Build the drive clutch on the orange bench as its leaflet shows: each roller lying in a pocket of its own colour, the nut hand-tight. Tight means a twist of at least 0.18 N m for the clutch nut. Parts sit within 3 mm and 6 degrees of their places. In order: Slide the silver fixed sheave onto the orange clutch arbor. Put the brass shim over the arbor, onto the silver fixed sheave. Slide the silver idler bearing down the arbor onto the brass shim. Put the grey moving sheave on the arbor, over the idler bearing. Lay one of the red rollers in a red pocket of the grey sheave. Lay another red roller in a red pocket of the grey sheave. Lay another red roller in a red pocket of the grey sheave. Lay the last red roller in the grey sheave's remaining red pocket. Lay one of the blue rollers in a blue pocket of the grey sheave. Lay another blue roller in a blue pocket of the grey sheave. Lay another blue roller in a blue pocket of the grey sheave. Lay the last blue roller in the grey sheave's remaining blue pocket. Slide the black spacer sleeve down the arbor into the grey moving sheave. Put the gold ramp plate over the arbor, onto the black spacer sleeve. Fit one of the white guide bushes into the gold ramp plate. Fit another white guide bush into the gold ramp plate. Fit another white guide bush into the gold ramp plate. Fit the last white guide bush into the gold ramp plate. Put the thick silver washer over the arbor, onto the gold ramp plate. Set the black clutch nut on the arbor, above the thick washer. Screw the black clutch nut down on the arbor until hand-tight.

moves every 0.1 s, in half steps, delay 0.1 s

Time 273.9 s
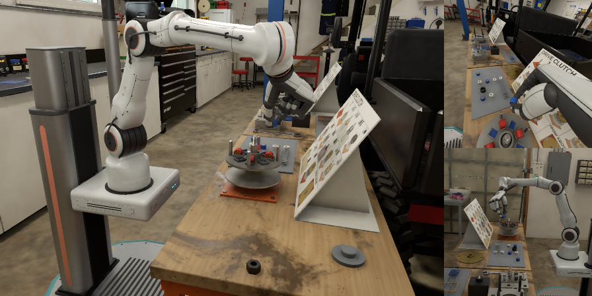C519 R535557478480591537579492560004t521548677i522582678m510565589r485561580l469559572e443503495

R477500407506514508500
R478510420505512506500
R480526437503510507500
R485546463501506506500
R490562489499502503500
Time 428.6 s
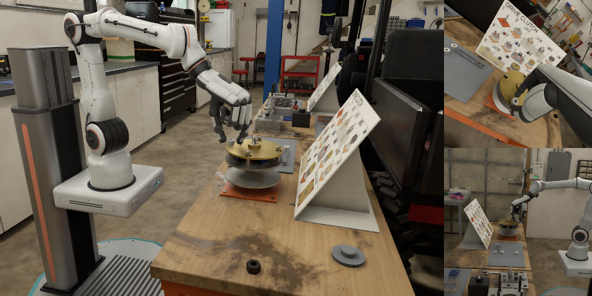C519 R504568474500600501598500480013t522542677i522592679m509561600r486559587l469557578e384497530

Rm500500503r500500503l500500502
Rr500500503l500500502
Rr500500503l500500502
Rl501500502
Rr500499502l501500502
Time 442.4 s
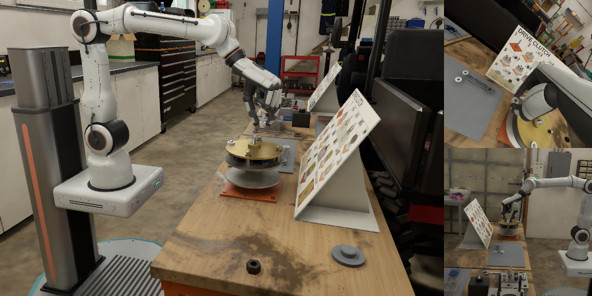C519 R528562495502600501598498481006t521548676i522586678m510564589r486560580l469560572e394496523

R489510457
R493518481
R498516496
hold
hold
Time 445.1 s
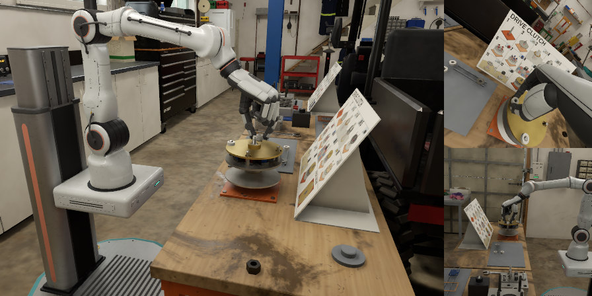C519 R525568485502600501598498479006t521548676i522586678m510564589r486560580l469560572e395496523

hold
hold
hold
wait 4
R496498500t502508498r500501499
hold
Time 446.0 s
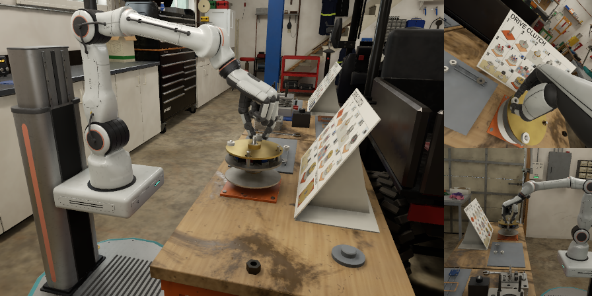C519 R525568485502600501598498479006t521548676i522586678m510564589r486560580l469560572e394496523

R495498503
R496498502
hold
hold
hold
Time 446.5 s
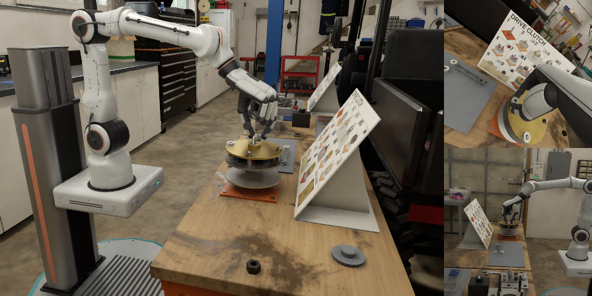C519 R524568485502600501598498479006t522548676i522586678m510564589r486561579l469560572e394496523

hold
hold
hold
hold
R498498501
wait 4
R500498500
hold
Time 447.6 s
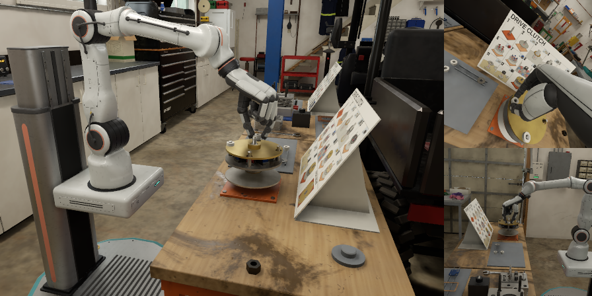C519 R524568485502600501598498479006t522548676i522586678m510564589r486561579l469560572e394496523

hold
hold
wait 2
Rt500508498
hold
R500500500
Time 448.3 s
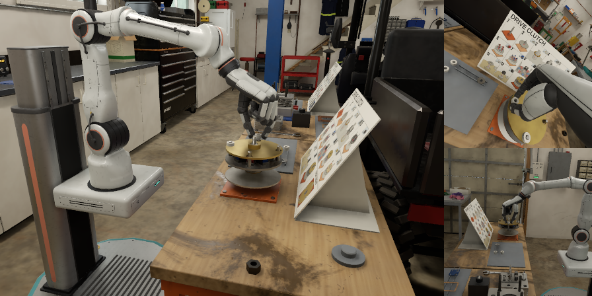C519 R524568485502600501598498479006t522548676i522586678m510564589r486561579l469560572e394496523

hold
hold
hold
hold
hold
R500500500
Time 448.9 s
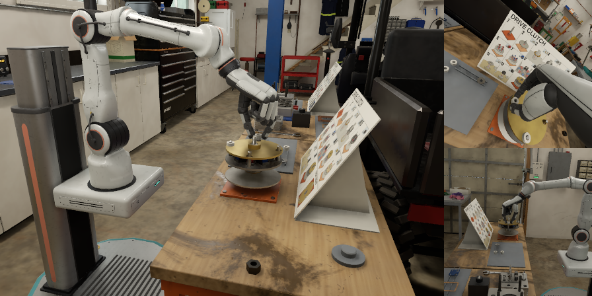C519 R524568485502600501598498479006t522548676i522586678m510564589r486561579l469560572e394496523

hold
hold
hold
Rt500504499i501495499
Rt501500500i500499500
Rt500499500i500501500
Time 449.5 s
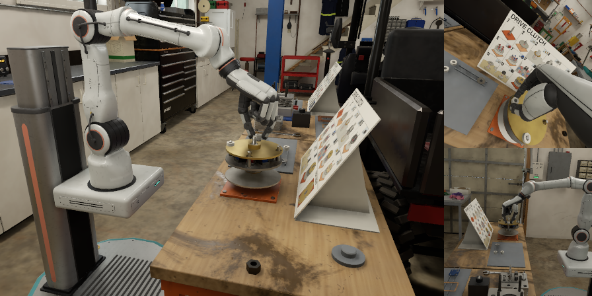C519 R524568485502600501598498479006t522547676i522586678m510564589r486561579l469560572e394496523

Rt500498500i500502500
Rt500498500i500502500
Rt500497500i499503500
Rm500499502r500499502l500499502
Rt500498500i499502500m500497505r500499505l501497504
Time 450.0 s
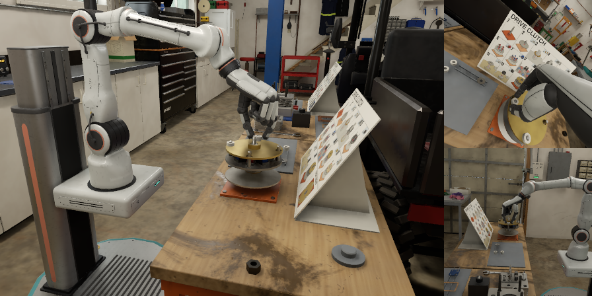C519 R524568485502600501598498479011t522544676i522589678m510564589r486561579l469560572e394496523

Rm500496508r500498505l501496505
Rt500499500i500501500m499499509r500498509l500499505
Rm499500506l500499504
Rm499500505r500500505
Rm500500503r500500503l501500502
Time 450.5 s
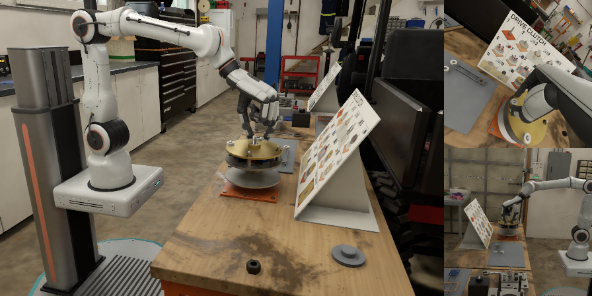C519 R524568485502600501598498479013t521542676i522592678m509561599r486557589l469557579e394496523

Rm500500503r500500503l501500502
Rm500501503l501500502
R499486498l500500503
R499464498m500501502r500500501
R497460499l500500502
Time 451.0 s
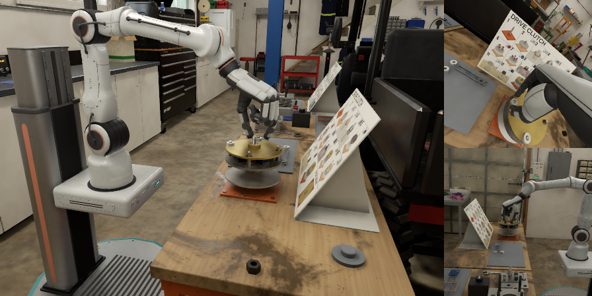C519 R525567485502600501598498479013t521542676i522592678m509561604r486558593l470556583e394496523

hold
R500496500
R500500500
hold
hold
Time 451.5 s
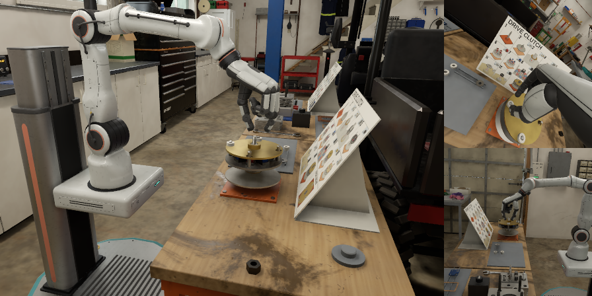C519 R525562485502600501598498479013t521542676i522592678m509561605r486558594l470556584e394496523

R503500512500494500500t500498500i500501499
R508502527500484500500
R515504542498476501500i500501500
R517504552499470498500
R519504555499466498500
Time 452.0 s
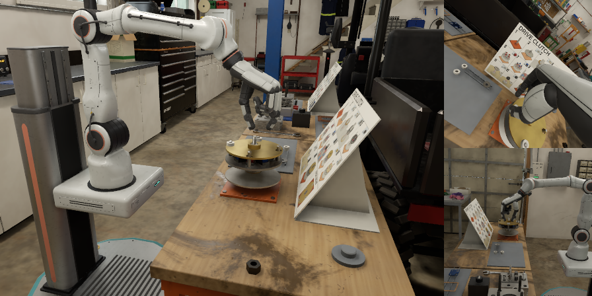C519 R527563492502600500600499493016t521540676i522593678m509562605r486558594l470556584e395496523

R520504557502464499500
R522506556502466499500
R522508556502466499500
R522506556502466499500
R521508559502466499500
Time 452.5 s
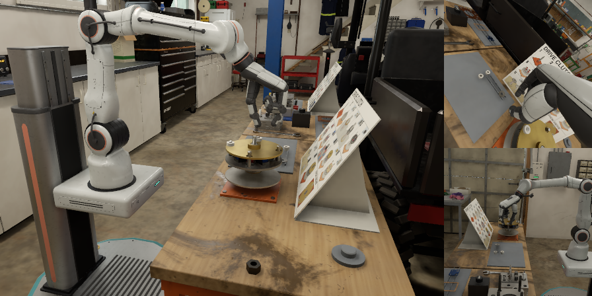C519 R532565507502600500597498526016t521540676i522593678m509562605r486558594l470556584e401496521

R523518564502468499500
R525528568502472499500
R526534571502474499500
R526536576502474499500
R527538578504474498500
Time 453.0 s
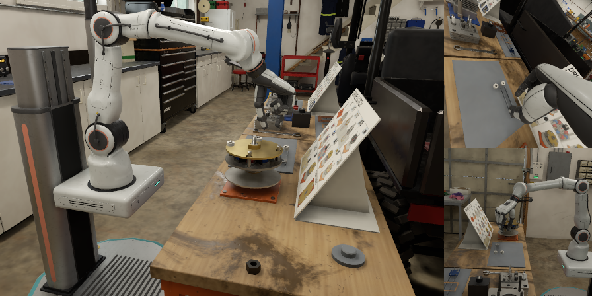C519 R539572525501600500586499552016t521540676i522593678m509562605r486558594l470556584e410497520

R526536576503474497500
R526538574501474497500
R523540569502476499500
R518548549502482499500
R508554527
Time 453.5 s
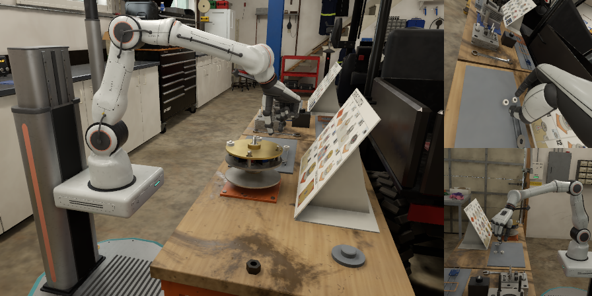C519 R547583544501600500571499570016t521540676i522593678m509562605r486558594l470556584e423500521

R502546508504498498500
R498532501
R497516499
hold
hold
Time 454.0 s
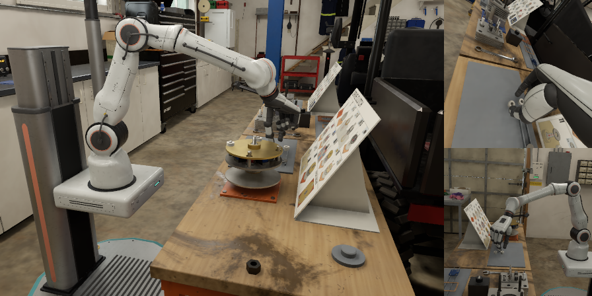C519 R547592547501600502569498572016t521540676i522593678m509562605r486558594l470556584e428501521

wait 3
R498502496
R498506496
R498510496
R497510497499498498500
R497512497
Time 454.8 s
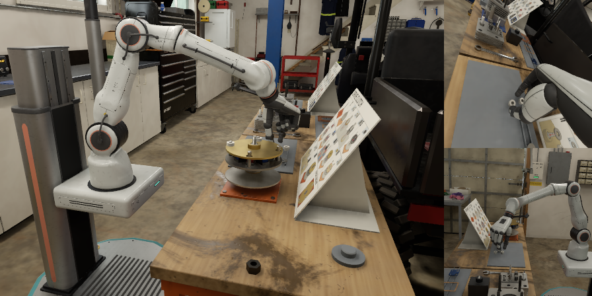C519 R547593546501600502569498572016t521540676i522593678m509562605r486558594l470556584e428501521

R499512498
R499512498
R497510499
R497506499
R497502499
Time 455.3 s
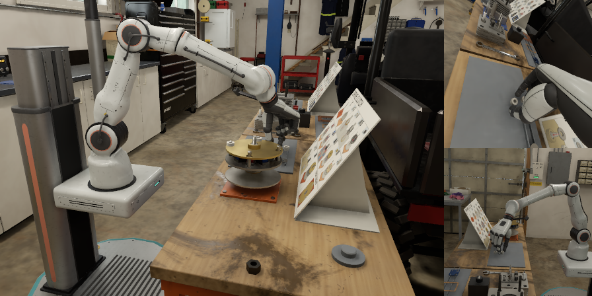C519 R547597546502600501569498572016t521540676i522593678m509562605r486558594l470556584e429502521

R497500499
hold
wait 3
Rt500505500i500495500
hold
Rt500505500i500495500
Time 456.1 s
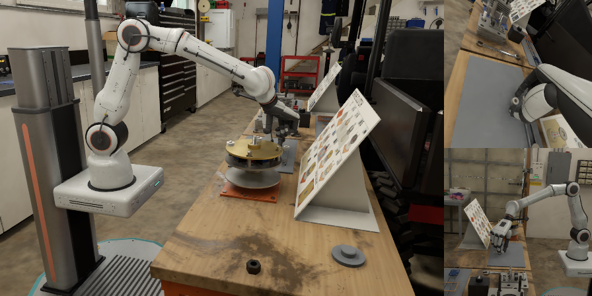C519 R547598546502600501569498572015t521541676i522592678m509562605r486558594l470556584e429502521

Rt500504500i500494500
Rt500504500
Rt500501500i500499500
Rt500503499i501496499r500500499
Rt500507498i501492497m500500496r500500496l501500497
Rt501510497i502489496l501501496
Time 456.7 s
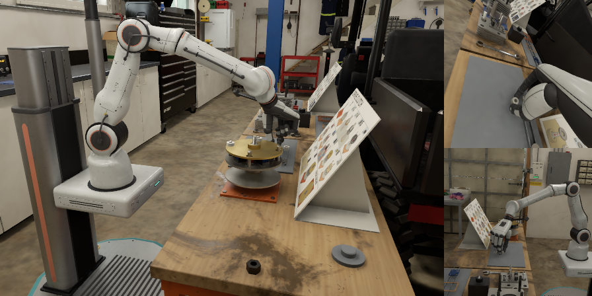C519 R547598546502600501569498572007t521546677i522586679m509562605r486558593l470556584e429502521

Rm500500495r500500496
Rt501511497m500500495r500500496l501501496
Ri501491498r500500496
Rm500500496r500501496l500501497
R499488498m500500496r500501496l500501497
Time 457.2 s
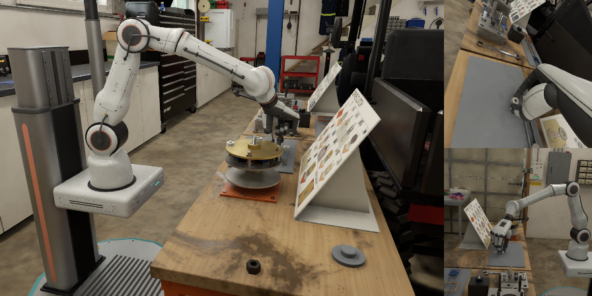C519 R547598546502600501569498572005t522547676i522585678m509562597r486558586l470557578e429502521

R499468498
R498450490500502500500m500500496r499501496l500501497
R493438475500506500500m500500496l500501497
R492438453501508502500
R489446433501512502500m500501497r500502498
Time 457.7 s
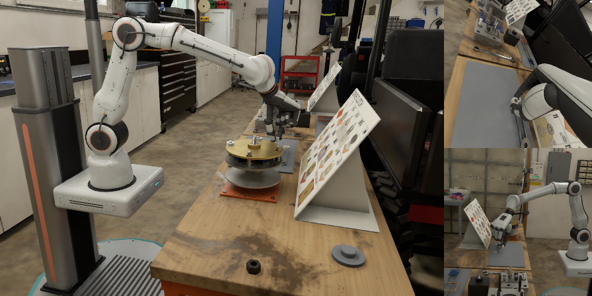C519 R547587542503600501571497570005t522547676i522585678m510562591r486559581l469559574e426500520

R487454420499514503500
R486456418499514503500
R486456418499514503500
R488458417499514503500
R489456419499514503500
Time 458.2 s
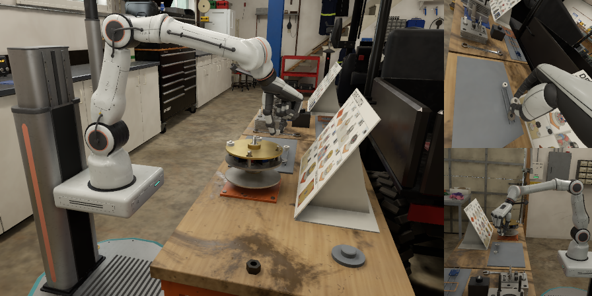C519 R544574521501600502579498561006t522547676i522585678m510563589r486560580l469559573e420499517

R488458417499514503500
R487458416499514503500
R487458420497514503500
R489460419496514502500
R488464417498514501500
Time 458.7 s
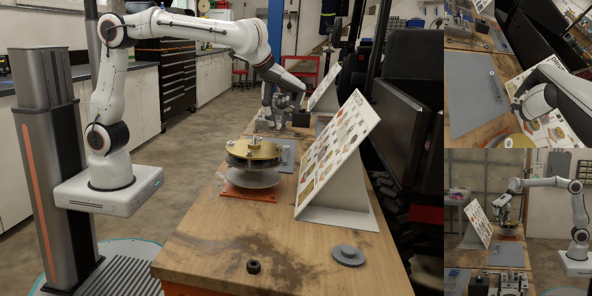C519 R541563499500600501587499549006t522547676i522585678m510563589r486560580l469559573e418498514

R487474416499512503500
R487486411499508503500
R489496410499506503500
R488500408498506501500
R490504416498504501500
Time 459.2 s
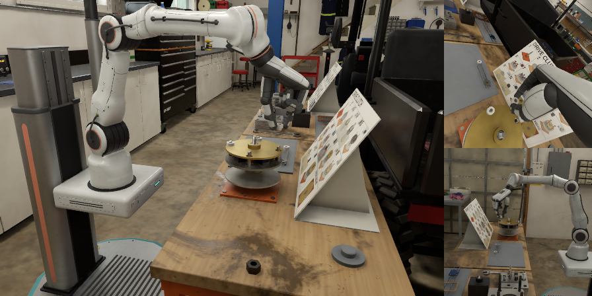C519 R538558475499600501591500541006t522547676i522585678m510563589r486560580l469559573e421500509

R490514436498504501500
R495524460
R498528486
R499522498
hold
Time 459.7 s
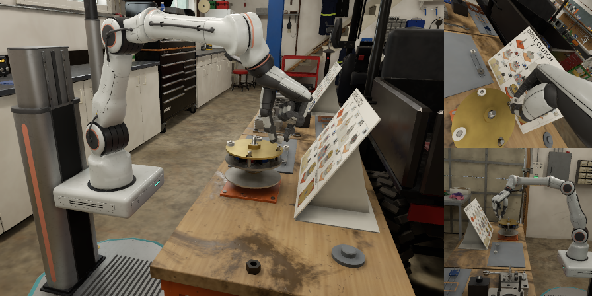C519 R537564463499600501592501539006t522547676i522585678m510563589r486560580l469559573e424502503

hold
hold
hold
hold
R496500502501500497500
R496504502
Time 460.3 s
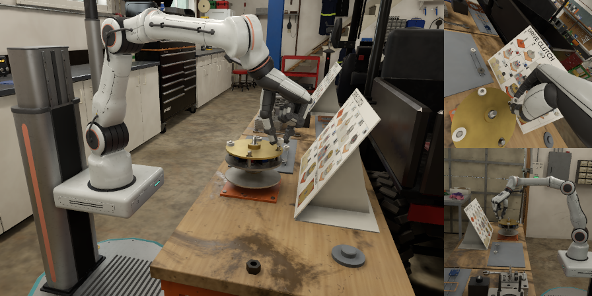C519 R537564463499600500592501539006t522547676i522585678m510563589r486560580l469559573e424502504

R496504500500500496500
R496504502
R496502502501500497500
R498502501
R498504501
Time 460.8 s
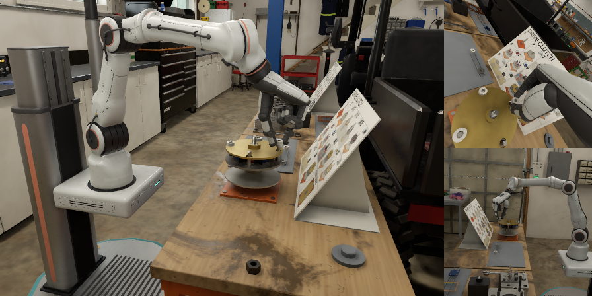C519 R537566463502600501592498539006t522547676i522585678m510563589r486560580l469559573e422501504

R498504501
R498504501
R498504501
R498504501
R498502501
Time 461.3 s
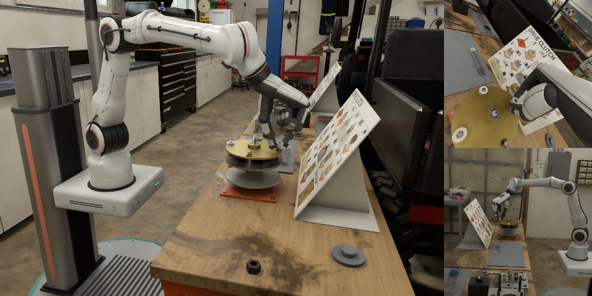C519 R537567463502600501592498539006t522547676i522585678m510563589r486560580l469559573e422501504

R498502501
R498502501
R498502501
hold
hold
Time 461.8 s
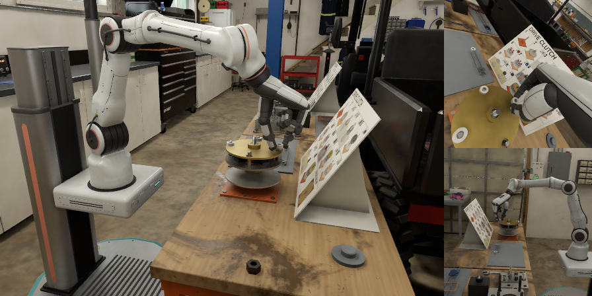C519 R537569463502600501592498539006t522547676i522585678m510563589r486560580l469559573e422501504

hold
Rt501505499i501495499
Rt499500500i500499500
Rt500499500i500501500
Rt500498500i500502500
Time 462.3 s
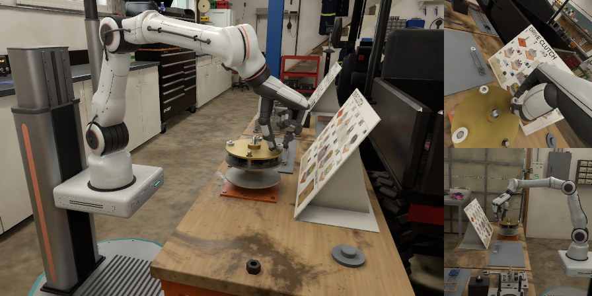C519 R537569463502600501592498539007t521546677i522586679m510563589r486560580l469559573e422501504

Rt500498500
Rt500498500i499503500
Rt500497500i499504500m500500502r500499501l500499501
Rt500498500m500500505r500499502l500499502
Rm500499506r500498509l501497507
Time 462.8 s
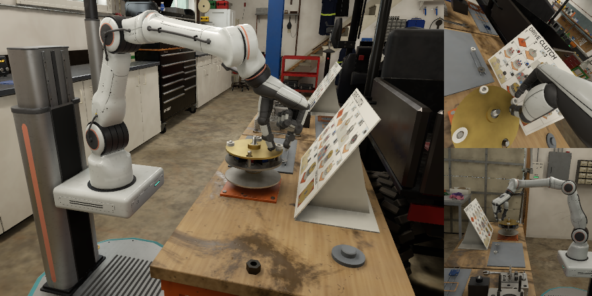C519 R537569463502600501592498539013t521542677i522590679m510563590r486560581l469559573e422501504

Ri500501499m499499510r500500507l501498505
Rm499500507r500499504l500499503
Rm499501506r500500503l500500502
Rm500500503l500500502
Rm500500503r500500503l500500502
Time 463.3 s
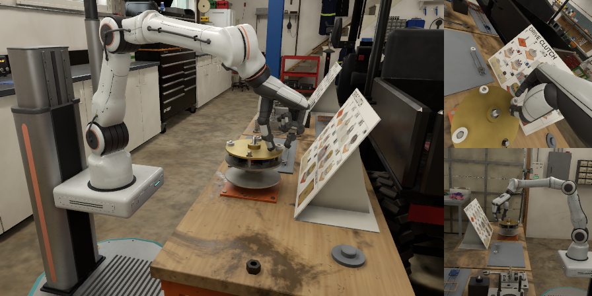C519 R537569463502600501592498539014t521542677i522592678m509562601r486558589l469556580e422501504

Rm500500503r500500503l500500502
R498492501m500500503l500500502
R498484501r500499502l501500502
R497474499r500499502l501500502
R496468500
R496468502l500499501
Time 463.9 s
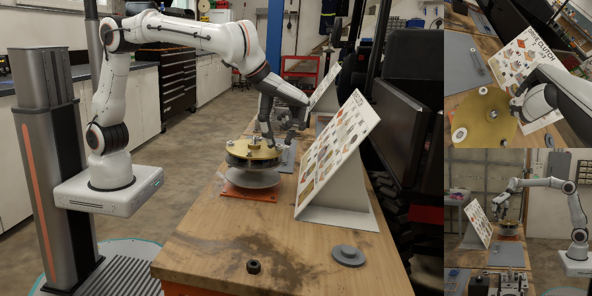C519 R537566463502600501592498539014t521542677i522592678m509562605r486557593l470556583e422501504

R498474501l500499501
R498486501
hold
hold
R498498501
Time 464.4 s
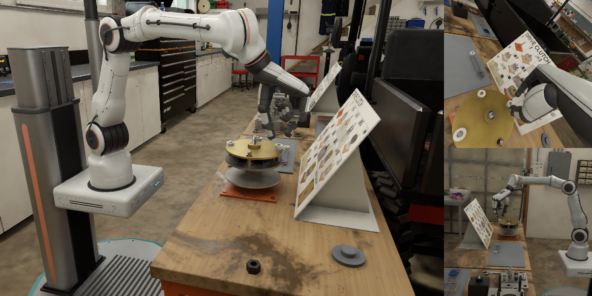C519 R536560463502600501592498539014t521542677i522592678m509562605r486557594l470555585e422501504

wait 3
R501502502t500505500i500496500
R502504504499500503500t500511500i500490500
R505510506i501489500
R506510508497500503500t500502499i500498499r500500499
R503508507t501506498i501495498m500500497r500500497l500501498
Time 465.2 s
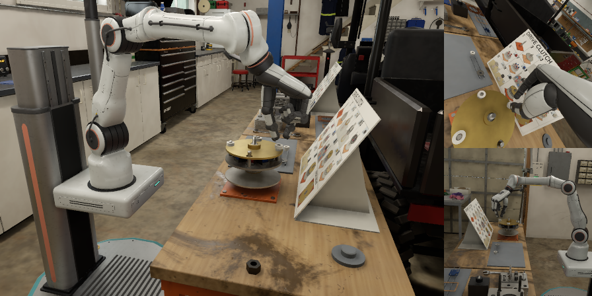C519 R538562464500600501592500539000t521552677i522582678m509562605r486557594l470555585e423501504

R502504504t500499500i500501500m499500500r499500500l501500500
R500502500500500500500t500503500i500497500m500500499r499500500l500500499
R498498501t500504499i500495499m500500497r500501497l500501497
Rt501508498i501492498m500500495r500500496l501501496
Rm500500495r500500496l501501496
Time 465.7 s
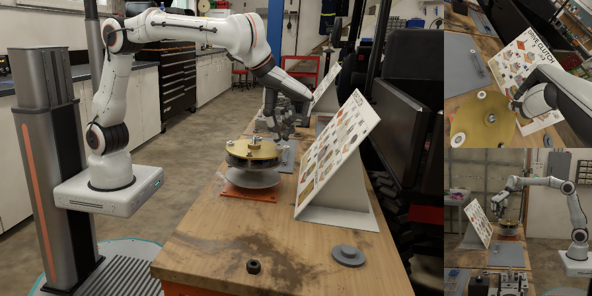C519 R538563465499600500592501539000t522555675i523578676m509562602r486558591l469556582e424502504

Rm500500496r500500496l501501497
Rt499495502i499505502m500500506r500500505l500499505
Rt499496501r500500506l500499505
R498500501t499496502l500499505
R498504501t500501500i500499500m500500501r500500501l500500501
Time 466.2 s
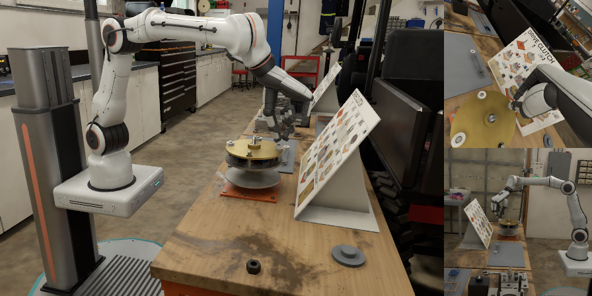C519 R538563465499600500592501539000t521554676i523580678m509562605r486557593l470556584e424502504

R498504501t501506499i501495499m500500497r500500497l500500498
R498502501t500499500i500500501m500499500r500499500l501500500
R498502501i500502501m500500501r500500501l500500501
R498502501
R498502501
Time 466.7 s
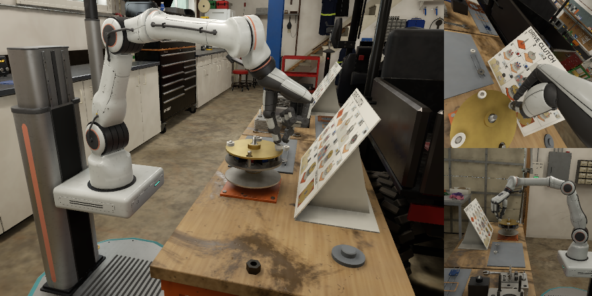C519 R538565465499600500592501539000t521553676i523580679m509562605r486557594l470556584e424502504

R498502501
R498504501l501500500
R498504501
R498502501
R498502501
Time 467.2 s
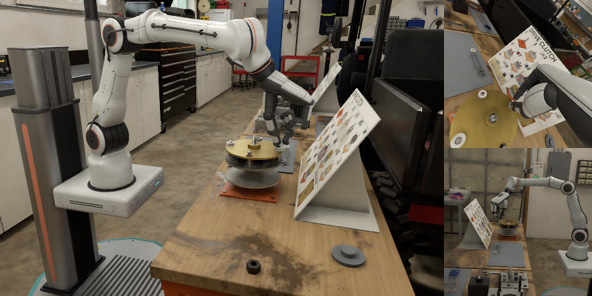C519 R538566465499600500592501539000t521553676i523581679m509562605r486557594l470556585e424502504

hold
hold
hold
R498480501t500494500i499505500
R498464505500502500500t500487500i498511500
R503462530500508500500t500487500i498511500
